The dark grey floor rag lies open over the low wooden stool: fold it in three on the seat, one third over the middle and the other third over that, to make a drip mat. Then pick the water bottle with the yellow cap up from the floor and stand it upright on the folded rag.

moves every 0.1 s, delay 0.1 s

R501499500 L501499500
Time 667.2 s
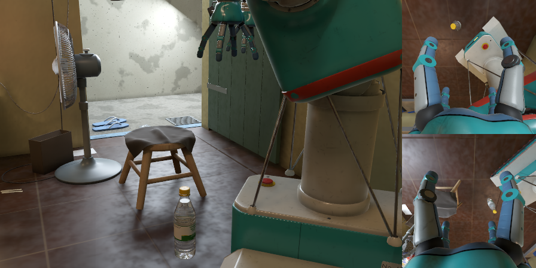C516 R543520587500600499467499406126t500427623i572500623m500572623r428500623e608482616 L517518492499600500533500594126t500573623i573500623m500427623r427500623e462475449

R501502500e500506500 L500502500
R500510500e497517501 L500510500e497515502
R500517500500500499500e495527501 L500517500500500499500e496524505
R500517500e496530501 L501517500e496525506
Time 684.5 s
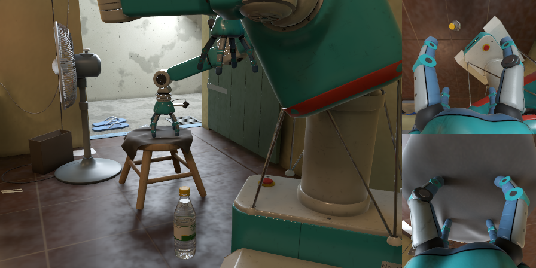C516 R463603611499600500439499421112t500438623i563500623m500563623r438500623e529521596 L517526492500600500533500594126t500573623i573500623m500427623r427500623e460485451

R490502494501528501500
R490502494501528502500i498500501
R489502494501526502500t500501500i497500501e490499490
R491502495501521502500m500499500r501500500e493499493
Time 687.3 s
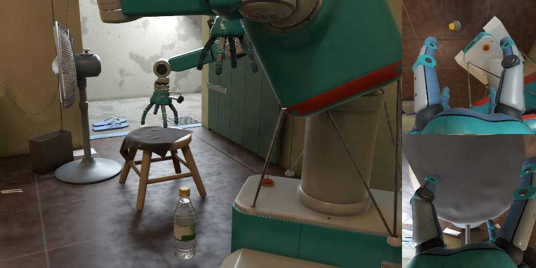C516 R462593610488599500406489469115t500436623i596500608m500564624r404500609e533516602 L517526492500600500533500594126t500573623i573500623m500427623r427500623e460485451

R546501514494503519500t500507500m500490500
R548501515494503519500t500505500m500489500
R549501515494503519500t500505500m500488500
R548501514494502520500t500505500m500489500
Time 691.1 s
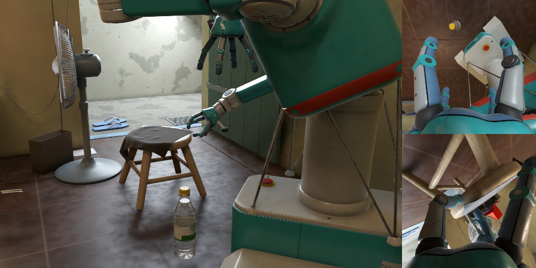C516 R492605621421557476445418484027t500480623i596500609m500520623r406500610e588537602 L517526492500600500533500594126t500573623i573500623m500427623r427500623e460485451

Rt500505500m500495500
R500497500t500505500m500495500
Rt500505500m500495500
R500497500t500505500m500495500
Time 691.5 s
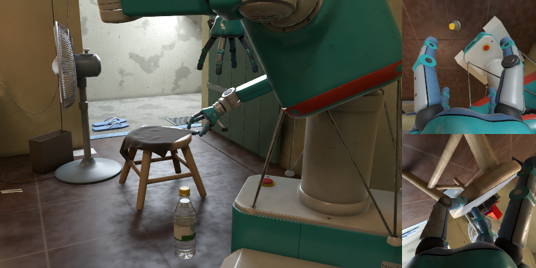C516 R492604621421557476445418484016t500486623i596500609m500515623r406500611e588537603 L517526492500600500533500594126t500573623i573500623m500427623r427500623e460485451

R501496500t500505500m500495500
R502494500t500505500m500494500
R502492501t500505500m500494500
R502493501t500505500m500494500
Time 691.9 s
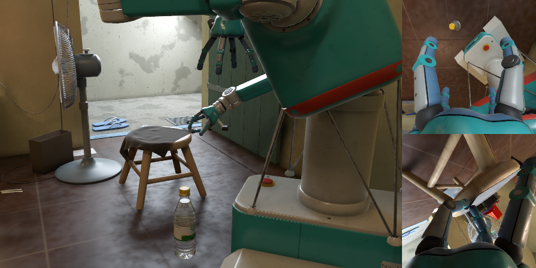C516 R492603621421557476445418484004t500493623i596500609m500509624r406500611e589536603 L517526492500600500533500594126t500573623i573500623m500427623r427500623e460485451

R501495500t500505500m500492502
Rt500507499m500491500
Rt500506497m500489496
R501499500t500512493i499500501m500479490r500500499
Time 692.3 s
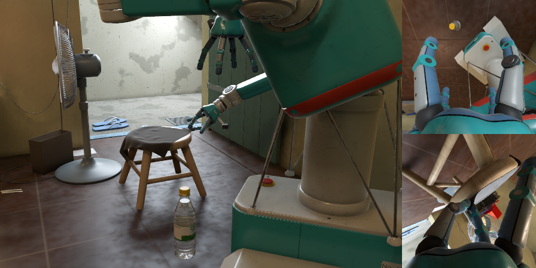C516 R492601621421557476445418484000t500495625i596500609m500508628r406500611e590535604 L517526492500600500533500594126t500573623i573500623m500427623r427500623e460485451

Rt500518489i496500504m500472484r502500502
Rt500520488i494500505m500470482r505500504
Ri494500505r505500504
Ri495500504r505500504e500503497
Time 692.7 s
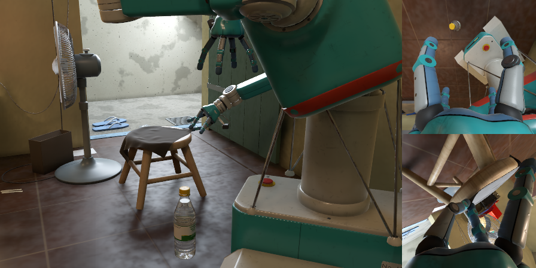C516 R492601621421557476445418484000t500494625i593500612m500505627r409500613e590535604 L517526492500600500533500594126t500573623i573500623m500427623r427500623e460485451

Ri495500504m500472483r504500503e501510491
Ri495500503r503500502e502516487
R500499499e501517485
Ri498500501e498517483
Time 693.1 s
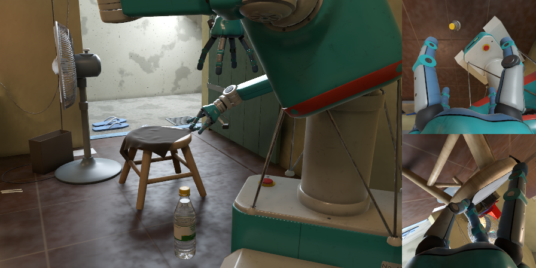C516 R492601621421557476445418484000t500494626i587500616m500504627r414500617e590539600 L517526492500600500533500594126t500573623i573500623m500427623r427500623e460485451

Ri495500503r502500501e496517482
R504499498i494500503e499516482
R511500495i495500503r503500501e507512485
R517501494i497500502r503500502e515506490
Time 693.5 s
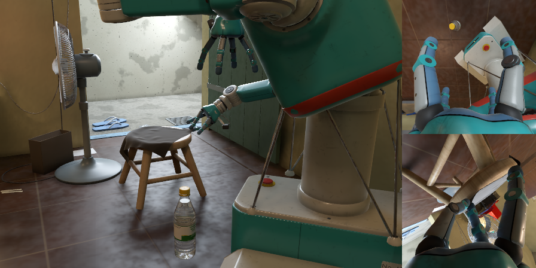C516 R493601621421557476446418484000t500494626i582500619m500504627r416500618e590546593 L517526492500600500533500594126t500573623i573500623m500427623r427500623e460485451

R519501493i497500501r504500502e518502493
R519500492500500500500i498500501r504500502
R519499492i499500500r502500501
R517499493500500499500i498500501r502500501
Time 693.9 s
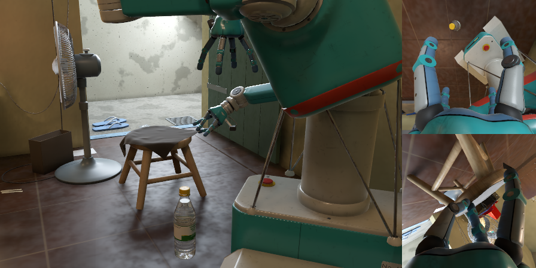C516 R500602618421557477445418484000t500494626i577500621m500504627r421500620e597548589 L517526492500600500533500594126t500573623i573500623m500427623r427500623e460485451

R512497494500501498500r502500501
R505493495501503495500
R496489496502507490500
R489485497503509486500
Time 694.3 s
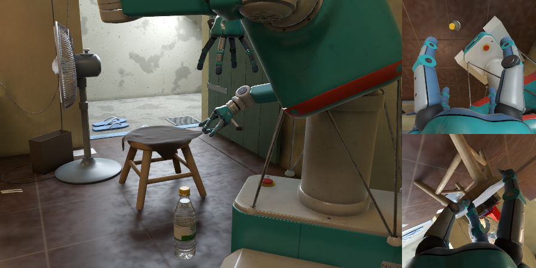C516 R506601616423560479442420484000t500494626i576500622m500504627r423500621e604546589 L517526492500600500533500594126t500573623i573500623m500427623r427500623e460485451

R484482498503510485500r501500500
R482481498503510485500
R480482499502510484500r501500500
R479482502502510484500e468498512
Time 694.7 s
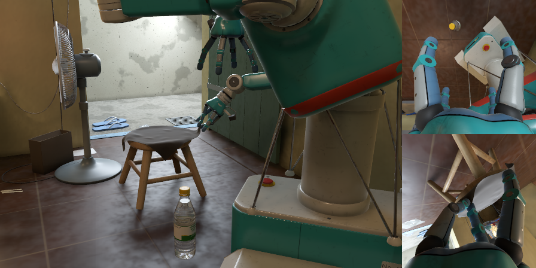C516 R501596615434574490426433490000t500494626i576500622m500504627r424500622e601539597 L517526492500600500533500594126t500573623i573500623m500427623r427500623e460485451

R477482504501509485500
R475484506500508485500
R475486507500508485500
R475490508500509486500
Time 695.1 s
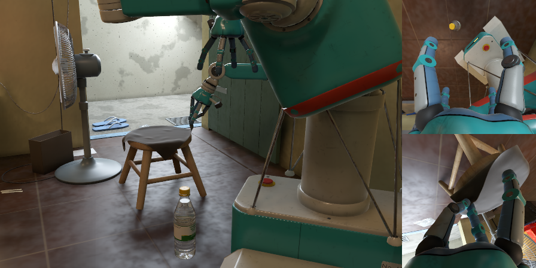C516 R490589616455589500411455500000t500494626i576500622m500503627r425500622e585537603 L517526492500600500533500594126t500573623i573500623m500427623r427500623e460485451

R475496510499511487500
R476502511498513488500
R477506513498515489500
R479509515498515491500
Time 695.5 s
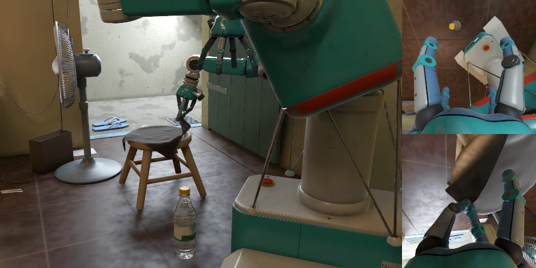C516 R480588621474596504405474516000t500494625i576500622m500503626r424500622e565535604 L517526492500600500533500594126t500573623i573500623m500427623r427500623e460485451

R482509517499516495500
R486510519500518498500
R488512519501519500500
R491512519502518502500
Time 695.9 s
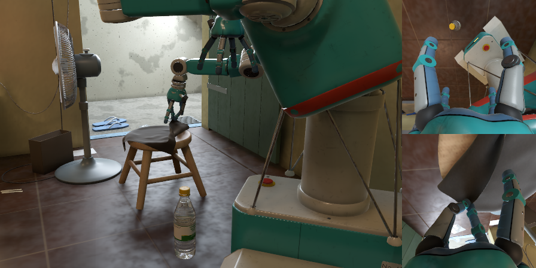C516 R472592627484599506408483536000t500494626i576500622m500503626r424500622e548532600 L517526492500600500533500594126t500573623i573500623m500427623r427500623e460485451

R494512519504517505500
R496511519506517507500
R498511518507517507500m500474484
R498510514505513506500
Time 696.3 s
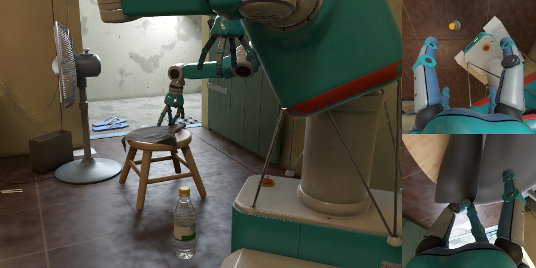C516 R468599637482597516425476561000t500494626i576500622m500502626r424500622e542532597 L517526492500600500533500594126t500573623i573500623m500427623r427500623e460485451

R499505508503507504500
hold
hold
hold
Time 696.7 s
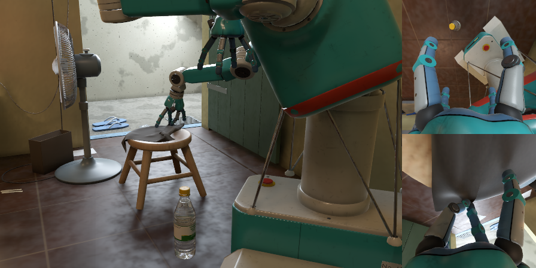C516 R467601641478595523435468569000t500494626i576500622m500502626r424500622e541533596 L517526492500600500533500594126t500573623i573500623m500427623r427500623e460485451

hold
hold
hold
hold
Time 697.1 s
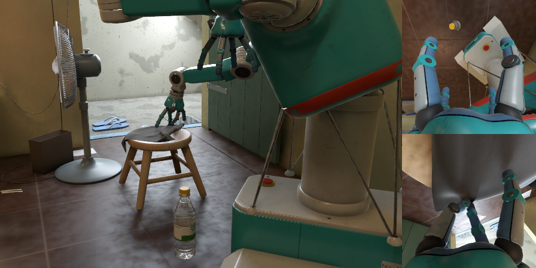C516 R467601641478595523435468569000t500494626i576500622m500502626r424500622e541533596 L517526492500600500533500594126t500573623i573500623m500427623r427500623e460485451

R501499500
hold
hold
hold
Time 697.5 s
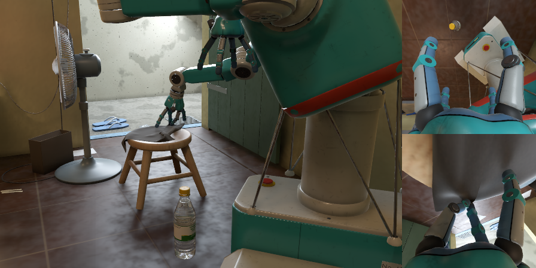C516 R468601641478595523435468569000t500494626i576500622m500502626r424500622e541533596 L517526492500600500533500594126t500573623i573500623m500427623r427500623e460485451

hold
hold
hold
hold
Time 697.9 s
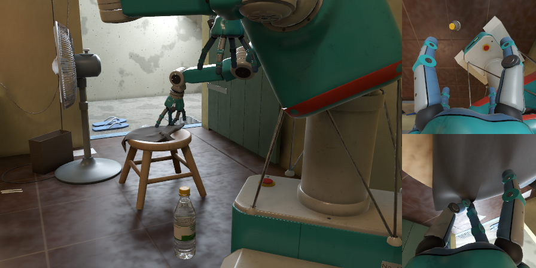C516 R468601641478595523435469569000t500494626i576500622m500502626r424500622e541533596 L517526492500600500533500594126t500573623i573500623m500427623r427500623e460485451

hold
hold
hold
hold
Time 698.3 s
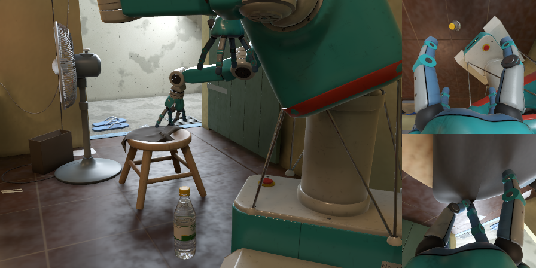C516 R468601641478595523435469569000t500494626i576500622m500502626r424500622e541533596 L517526492500600500533500594126t500573623i573500623m500427623r427500623e460485451

hold
R500498499
R499491493499497499500
R498483486498494498500
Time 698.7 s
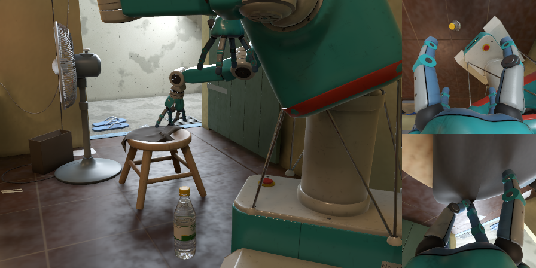C516 R468601641478595523435469569000t500494626i576500622m500502626r424500622e542533596 L517526492500600500533500594126t500573623i573500623m500427623r427500623e460485451

R496479484498493498500
R495481485498494498500
R492486491499496499500
R489490499501498501500
